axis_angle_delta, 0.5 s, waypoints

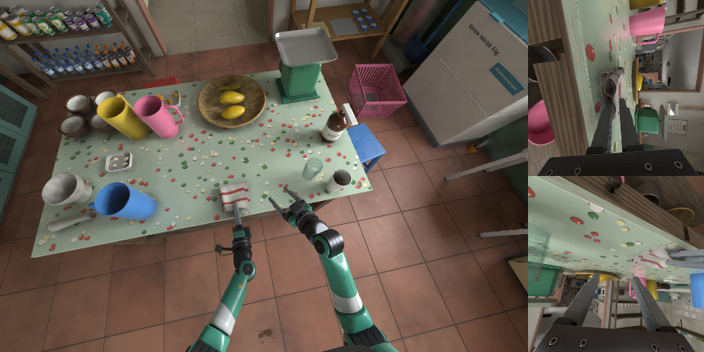R 413 -100 886, 77 34 -54, -40 92 0, 60. L 418 74 802, 96 3 -28, 28 1 96, 11. Base. Camera 255 -11 1525, 36 -7 -93, -19 -98 0

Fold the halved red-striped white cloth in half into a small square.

right position: 0.0 0.0 0.0
left position: -2.1 -0.1 1.0; rotation: 0.81 -0.43 0.39 0.1; gripper: 1.6
base: -0.1 0.0 0.0
